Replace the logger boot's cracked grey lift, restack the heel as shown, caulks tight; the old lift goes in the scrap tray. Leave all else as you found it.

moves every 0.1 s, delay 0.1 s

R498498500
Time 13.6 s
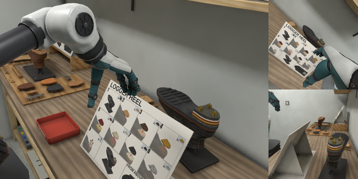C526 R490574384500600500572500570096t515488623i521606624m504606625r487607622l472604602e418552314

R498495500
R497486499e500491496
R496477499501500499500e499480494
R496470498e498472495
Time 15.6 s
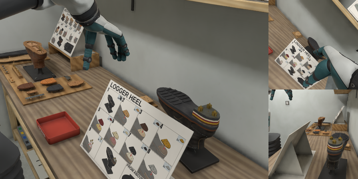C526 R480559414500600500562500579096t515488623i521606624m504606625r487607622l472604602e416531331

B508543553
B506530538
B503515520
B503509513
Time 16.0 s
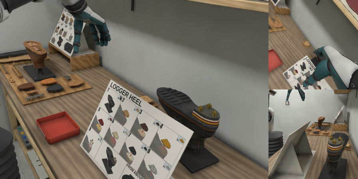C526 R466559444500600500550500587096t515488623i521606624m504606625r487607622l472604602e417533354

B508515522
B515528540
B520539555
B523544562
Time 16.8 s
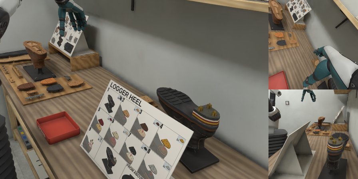C526 R437559498500600499526501596096t515488623i521606624m504606625r487607622l472604602e411533396

hold
hold
hold
hold
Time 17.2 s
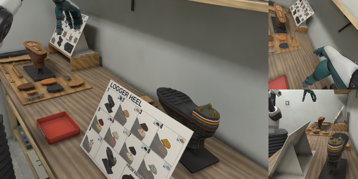C526 R435559501500600500524500597096t515488623i521606624m504606625r487607622l472604602e410534403

hold
hold
hold
hold
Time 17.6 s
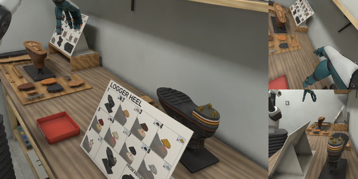C526 R434559502500600500524500597096t515488623i521606624m504606625r487607622l472604602e409532403

hold
R499498500
R501498500
R505498500501500499500
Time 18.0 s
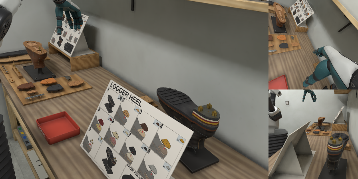C526 R434559501500600500524500597096t515488623i521606624m504606625r487607622l472604602e409533403

R509498500
R513497499501501498500
R517497499502501498500
R520497500502502497500
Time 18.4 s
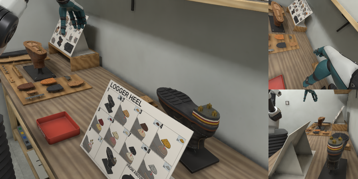C526 R439559501502600501525498597096t515488623i521606624m504606625r487607622l472604602e413535403

R524498500502502497500
R527499500502502497500
R530501500503503497500
R533503500504504497500
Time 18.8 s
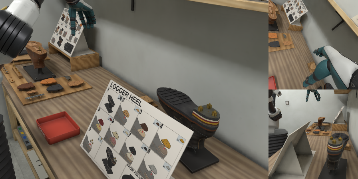C526 R450559501505600505527494596096t515488623i521606624m504606625r487607622l472604602e421542403

R536504501504505497500
R538506502503505497500
R539509503503506498500
R540512504504507498500
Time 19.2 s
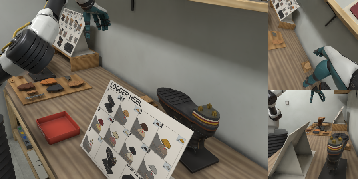C526 R466562502509599510533488594096t515488623i521606624m504606625r487607622l472604602e433553406

R540515504503508498500
R540518505503509499500
R539522507503510499500
R537525508502510500500
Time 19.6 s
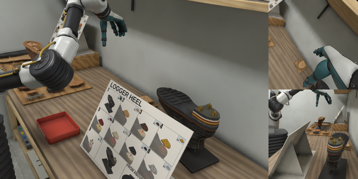C526 R483569504511598514544483588096t515488623i521606624m504606625r487607622l472604602e444569412

R534528510502511501500
R531531511501511501500
R527533513501511501500e512545534
R524535513500511502500e507541534
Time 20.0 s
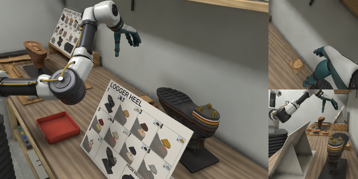C526 R497582508511598515557482580096t515488623i521606624m504606625r487607622l472604602e451587423

R519535514499511503500e504541534
R514536516499511503500e501539535
R510536517498511503500e499538535
R506536517498510503500
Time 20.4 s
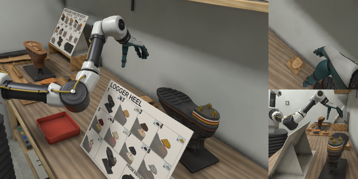C526 R505597515509599512570485570096t515488623i521606624m504606625r487607622l472604602e453604437

R502533516497510503500
R498532516497509503500
R495529516497508503500
R494527515497507502500
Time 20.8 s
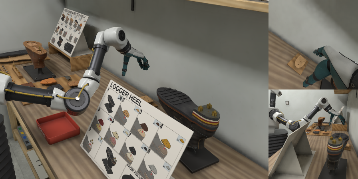C526 R506612522505600508579491561096t515488623i521606624m504606625r487607622l472604602e450617451

R492524514497507502500
R490521513497506502500
R490517511497505502500
R491515510497504502500
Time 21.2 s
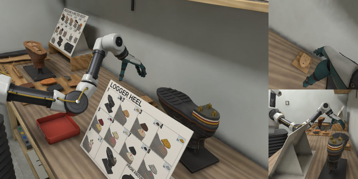C526 R503622527502600503584496553096t515488623i521606624m504606625r487607622l472604602e446625461

R492511508498504501500
R492508506499503501500
R494506504499502501500
R496503502
